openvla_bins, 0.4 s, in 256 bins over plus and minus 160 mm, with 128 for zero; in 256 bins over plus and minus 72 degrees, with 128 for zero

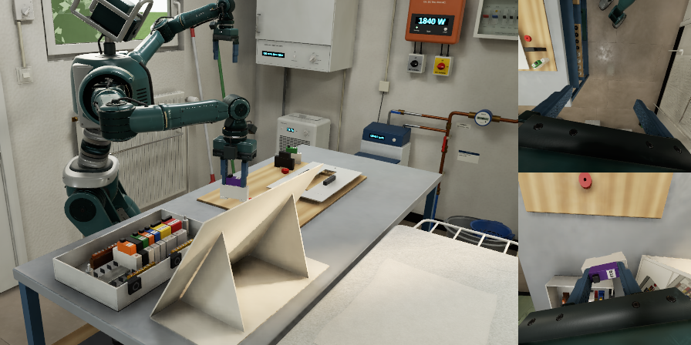R -69 24 1333, -4 94 34, 95 13 -27, 44. L -141 -476 1998, -4 94 33, -70 -26 67, 110. Base. Camera 624, 4 -94 -34

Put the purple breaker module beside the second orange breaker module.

76 144 77 128 135 130 75 128 128 128 128 128 128 255 128 128 128
